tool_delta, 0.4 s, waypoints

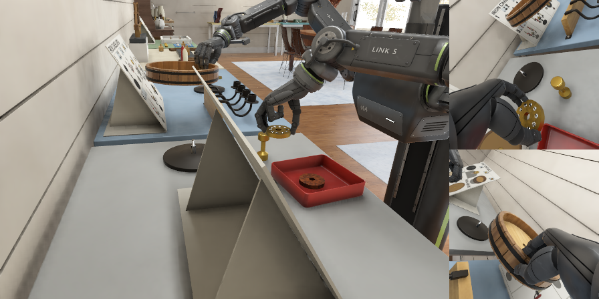R -56 185 1082, -25 90 -35, -51 -43 -74, 4, tips 13 31 103, 18 48 106, 5 48 105, -10 49 102, -23 56 92. L 124 247 677, 1 100 0, 95 -1 -32, 48, tips 13 -9 105, 20 -68 105, 6 -70 105, -9 -35 47, -18 -35 43. Base. Camera 366, 0 41 91, 100 -1 0

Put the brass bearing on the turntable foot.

R500500498498500500496t505546464i496464474m499488493r500494497l499497499 L525437500501500499485t501477496i499512498m500511498r500500500l501500500 B500500500
